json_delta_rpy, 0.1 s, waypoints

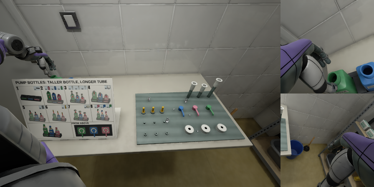R 436 -398 410, 0 0 -100, 100 0 0, 96, tips 15 -12 123, 21 106 124, 4 106 125, -13 107 122. L 244 757 203, 0 1 -100, -62 -79 -1, 49, tips 15 -15 125, 24 -78 125, 6 -79 126, -10 -40 66. Base. Head 37 46. Camera 132 51 555, 56 42 -71, 60 -80 0

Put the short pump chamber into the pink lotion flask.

{"right": {"position": {"x": 2.5, "y": -2.1, "z": -1.7}, "rotation": {"roll": 0.1, "pitch": 0.2, "yaw": 0.0}}, "left": {"position": {"x": 2.3, "y": -1.7, "z": -0.2}, "rotation": {"roll": -0.3, "pitch": 0.2, "yaw": -0.4}, "thumb": {"thumb_x": -0.7, "thumb_y": 0.6, "thumb_z": 0.0}, "index": {"index_x": 0.0, "index_y": -0.1, "index_z": 0.0}, "middle": {"middle_x": 0.0, "middle_y": -0.1, "middle_z": 0.0}, "ring": {"ring_x": 0.0, "ring_y": -0.1, "ring_z": -1.0}}, "base": {"forward": 26.8, "left": -32.3, "turn_left": 0.1}, "head": {"pan": -0.7, "tilt": -0.3}}
